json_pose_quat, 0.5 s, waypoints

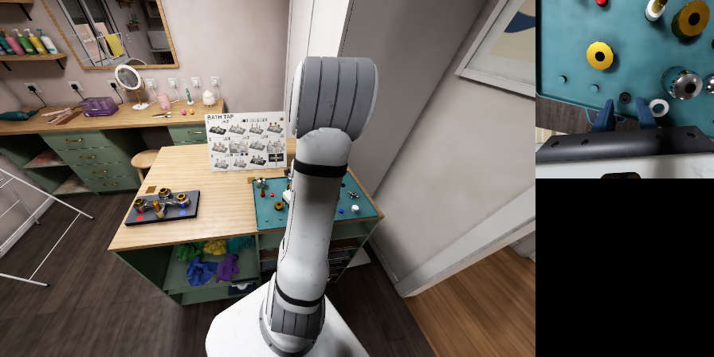R 333 -227 49, -1 1 -100, -3 -100 -1, 36. Base. Head -31 43. Camera -5 107 657, 63 -38 -68, -51 -86 0
{"arm": {"position": [0.333, -0.227, 0.049], "rotation": [0.003, -1.000, 0.013, 0.005], "gripper": 0.036}, "base": [0.000, 0.000, 0.000], "head": [-0.539, 0.745]}

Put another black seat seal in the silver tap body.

{"arm": {"position": [0.332, -0.227, 0.027]}, "head": [-0.537, 0.745]}
